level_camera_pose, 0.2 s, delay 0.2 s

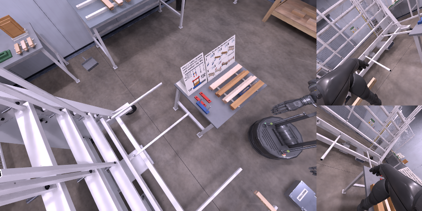R 881 1013 339, -24 97 -6, -94 -24 -24, 96, tips 15 -12 123, 21 106 124, 4 106 125, -13 107 122, -28 104 102. L 988 1013 -45, -24 97 -6, 94 25 24, 96, tips 15 12 123, 21 -106 124, 4 -106 125, -13 -107 122, -28 -104 102. Base. Camera 1255, -5 92 38, 100 6 0
R720753335476597494406476476096t500500500i500500500m500500500r500500500l500500500 L747753239476597494594525524096t500500500i500500500m500500500r500500500l500500500 B500500500

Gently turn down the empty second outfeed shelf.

R720753335476597494406475476096 B546523457
